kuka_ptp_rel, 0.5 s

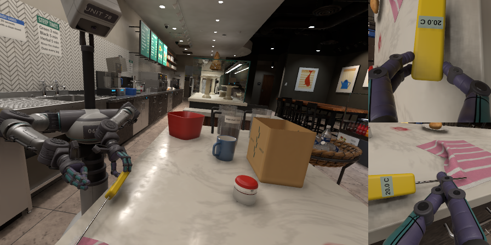R joints 106 26 61 66 6 12 7, 593 -107 931, 92 36 -17, 39 -90 20, 0, tips 0 16 94, 8 13 104, -8 13 103. L joints 112 -12 50 44 80 47 -85, 560 -17 910, 86 4 -51, -47 -36 -81, 26, tips 0 17 94, 8 -20 97, -8 -20 97. Torso joints 169. Camera 1007 -164 1176, -76 61 -22, 61 79 8

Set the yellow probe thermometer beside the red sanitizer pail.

R: PTP_REL {A1 -6.16, A2 -14.27, A3 -0.55, A4 -26.80, A5 7.59, A6 -10.06, A7 5.67}
R: SET_index({index_x 0.0, index_y 1.3, index_z 0.8})
R: SET_middle({middle_x 0.0, middle_y 1.0, middle_z 0.6})
L: GRIP(10.9)
